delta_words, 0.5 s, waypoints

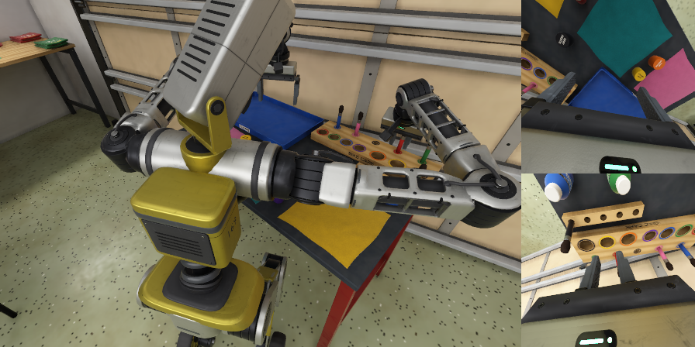R 414 466 660, 26 90 33, -78 -1 63, 29. L 47 392 830, 0 100 0, -96 0 27, 110. Base. Camera 648, -2 66 75, 100 3 0

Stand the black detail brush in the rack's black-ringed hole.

R right 40 down 20 near 82 cw 5 L right 0 tipaway 0 B500500500
